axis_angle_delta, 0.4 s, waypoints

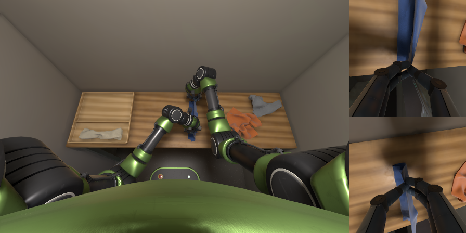R 579 -127 103, 0 -20 -98, -8 -98 19, 0, tips 0 -6 145, 12 4 147, -12 4 147. L 367 -102 112, -1 -20 -98, -8 -98 20, 0, tips 0 8 145, 12 -3 147, -12 -3 147. Base. Head 0 66. Camera 94 -1 918, 41 0 -91, 0 -100 0

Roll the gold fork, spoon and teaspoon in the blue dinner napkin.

right position: 0.0 3.4 -1.4; rotation: -0.99 0.04 0.15 6.2; thumb: 0.0 1.7 -0.9; index: 0.0 -1.3 -0.6; middle: 0.0 -1.2 -0.6
left position: -0.1 3.4 -1.6; rotation: -0.99 0.02 0.13 6.4; thumb: 0.0 -1.6 -0.8; index: 0.0 1.4 -0.7; middle: 0.0 1.2 -0.6
base: 0.0 0.0 0.0
head: 0.1 0.0
